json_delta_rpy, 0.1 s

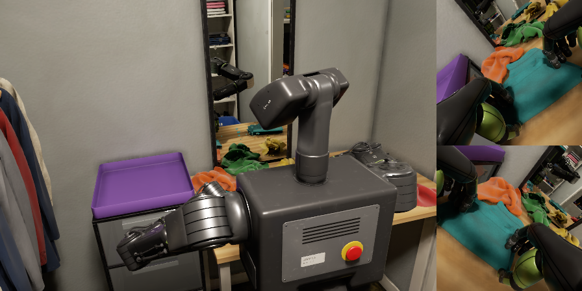R 507 -47 839, 15 7 -99, 98 9 16, 38, tips 15 21 124, 21 73 125, 4 75 125, -13 74 121, -28 76 109. L 513 95 841, 15 -8 -98, -98 15 -16, 37, tips 15 -22 124, 21 -74 125, 4 -75 126, -13 -74 122, -28 -76 109. Base. Camera -525 300 1580, 90 -18 -40, -22 -97 -6

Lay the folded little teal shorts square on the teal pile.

{"right": {"position": {"x": -0.2, "y": 0.2, "z": -4.8}, "rotation": {"roll": 0.0, "pitch": -0.2, "yaw": -0.2}, "grip": 0.38, "thumb": {"thumb_x": 0.3, "thumb_y": 1.0, "thumb_z": 0.1}, "ring": {"ring_x": 0.0, "ring_y": -2.4, "ring_z": 0.0}, "little": {"little_x": 0.0, "little_y": -2.4, "little_z": 0.0}}, "left": {"position": {"x": -0.1, "y": -0.6, "z": -4.9}, "rotation": {"roll": -0.1, "pitch": -0.2, "yaw": 0.2}, "grip": 0.38, "thumb": {"thumb_x": 0.4, "thumb_y": 3.0, "thumb_z": 0.1}}}
